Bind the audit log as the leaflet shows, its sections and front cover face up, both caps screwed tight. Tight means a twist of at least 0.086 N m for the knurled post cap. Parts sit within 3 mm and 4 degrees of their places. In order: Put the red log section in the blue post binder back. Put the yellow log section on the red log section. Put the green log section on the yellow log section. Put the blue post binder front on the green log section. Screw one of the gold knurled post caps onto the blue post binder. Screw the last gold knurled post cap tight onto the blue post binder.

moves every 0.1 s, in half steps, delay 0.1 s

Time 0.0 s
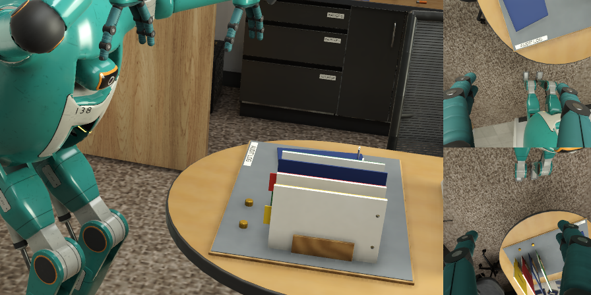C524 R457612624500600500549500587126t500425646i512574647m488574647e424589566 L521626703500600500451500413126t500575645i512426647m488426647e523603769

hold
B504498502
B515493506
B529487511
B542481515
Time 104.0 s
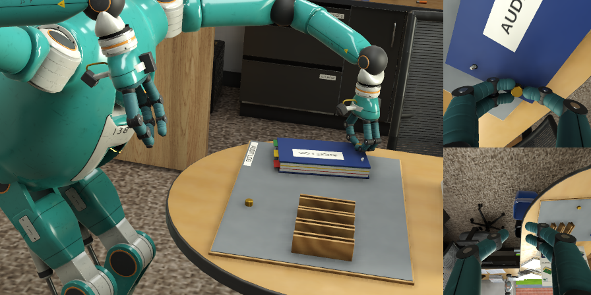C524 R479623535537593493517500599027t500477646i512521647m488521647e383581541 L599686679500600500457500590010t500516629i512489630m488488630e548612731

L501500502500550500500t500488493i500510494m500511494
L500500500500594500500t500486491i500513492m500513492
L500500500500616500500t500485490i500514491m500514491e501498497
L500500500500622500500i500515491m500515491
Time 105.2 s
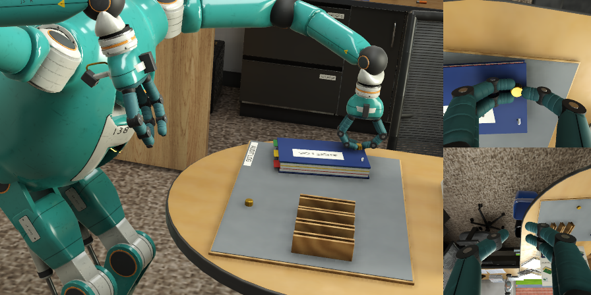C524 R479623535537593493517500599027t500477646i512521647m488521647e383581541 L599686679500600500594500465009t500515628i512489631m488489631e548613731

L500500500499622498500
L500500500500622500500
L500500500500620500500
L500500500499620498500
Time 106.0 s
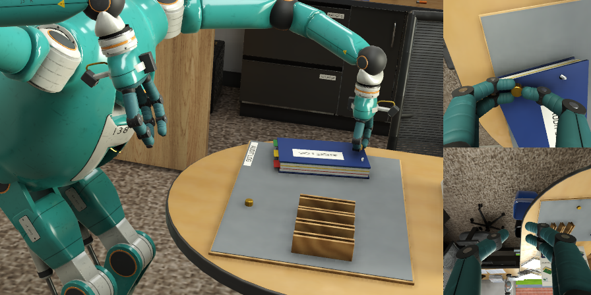C524 R479623535537593493517500599027t500477646i512521647m488521647e383581541 L599686679500600500446500416009t500515628i512489631m488489631e547615732

L500500500500620500500
L500500500500620500500e501498497
L500500500500622500500
L500500500500622500500t500488493i500512493m500512493
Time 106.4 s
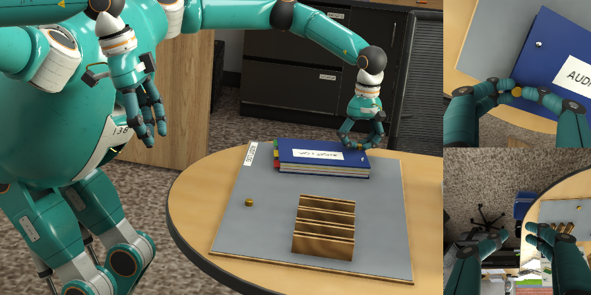C524 R479623535537593493517500599027t500477646i512521647m488521647e383581541 L599686679500600500401500490009t500515628i512489631m488489631e547615732

L500502500501622502500t500496498i500504498m500504498
L500502500501614502500t500501500i500499500m500499500
L500502500500572500500t500502500i500498500m500498500
L500502500500518500500t500503500i500496500m500496500
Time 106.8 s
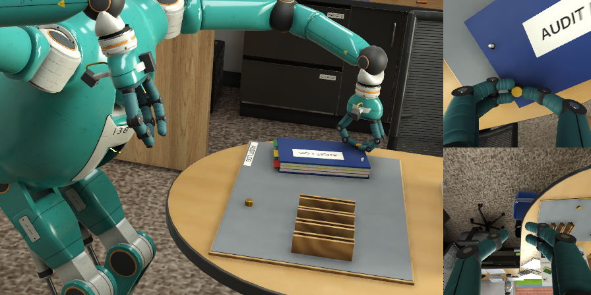C524 R479623535537593493517500599027t500477646i512521647m488521647e383581541 L599686680500600500420500560011t500516628i512488631m488488631e547616732

L500500500500454500500t500504500i500495500m500495500
L500500500500406500500t500507501i500492500m500492500e501492497
L500500500500384500500t500504501m500494500
L500498500500378500500
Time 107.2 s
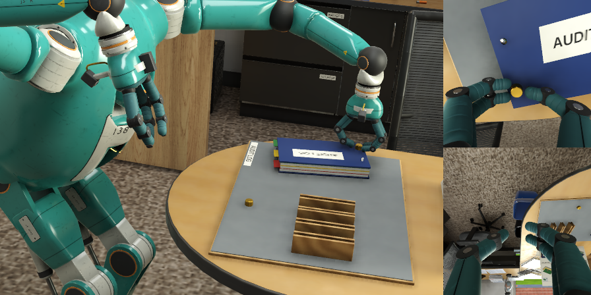C524 R479623535537593493517500599027t500477646i512521647m488521647e383581541 L599687679500600500400500509024t500522629i512481631m488481631e548615732

L500500500500378500500
L500500500500380500500t500499500
L500500500500380500500
L500500500500378500500
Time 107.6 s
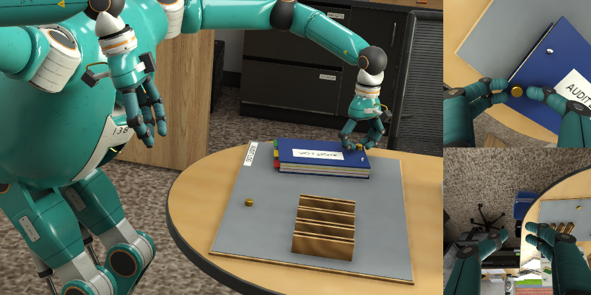C524 R479623535537593493517500599027t500477646i512521647m488521647e383581541 L599686679500600500430500428025t500522629i512479631m488480631e547616732

L500500500500378500500e501492497
L500500500500378500500
L500498500500380500500
L500500500500380500500
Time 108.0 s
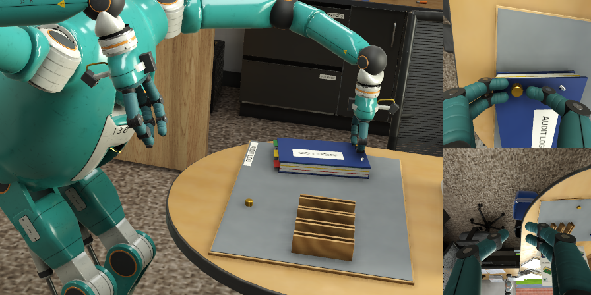C524 R479623535537593493517500599027t500477646i512521647m488521647e383581541 L599686679500600500513500401025t500521629i512479631m488480631e547614732

L500500500500378500500
L500500500500378500500
L500500500502380499500e501492496
L500500500502380499500
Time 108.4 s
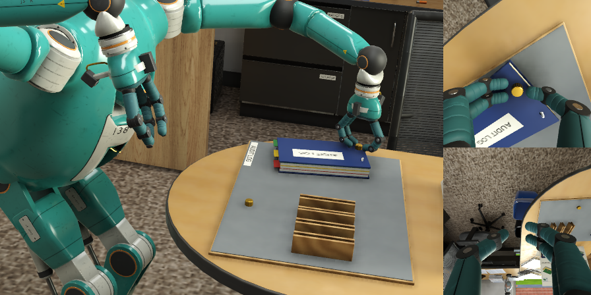C524 R479623535537593493517500599027t500477646i512521647m488521647e383581541 L599686680500600500585500448025t500521629i512479631m488480631e548614732

L502498499500378500500
L501500502500378500500
L500500500500378500500
L500500500500380500500
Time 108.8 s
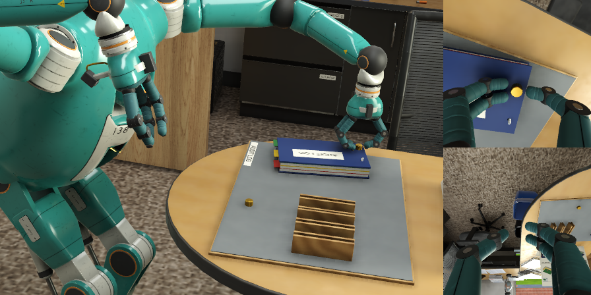C524 R479623535537593493517500599027t500477646i512521647m488521647e383581541 L599686680500600501594499534025t500521629i512479631m488480631e548613731

L500500500500380500500e499490498
L498500501500378500500
L498498501500378500500
L500500500500378500500t500496500i500504500m500504500
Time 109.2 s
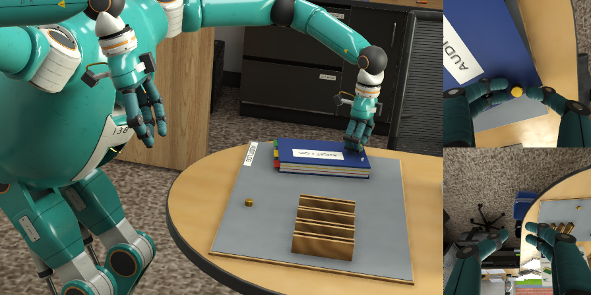C524 R479623535537593493517500599027t500477646i512521647m488521647e383581541 L599686680500600500522500598025t500521629i512479631m488480631e548612731

L500500500500380500500t500495500i500505500m500505500
L500500500500388500500i500505500m500505500
L500500500500428500500t500497500i500505500m500505500
Lt500498500i500505500m500505500
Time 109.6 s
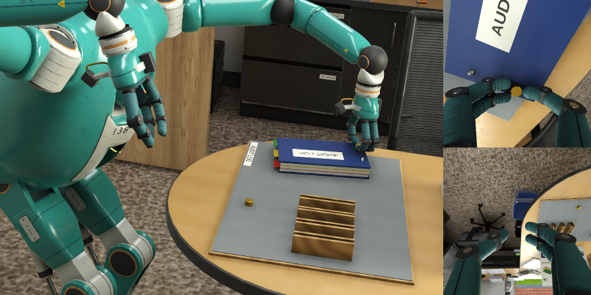C524 R479623535537593493517500599027t500477646i512521647m488521647e383581541 L599686680500600500460500592015t500517629i512484631m488485631e548612731

L500500500500496500500t500497500i500505500m500505500
Lt500502500i500505500m500505500
Li500501500m500502500
Lt500494496i500505497m500505497
Lt500486492i500511493m500510493
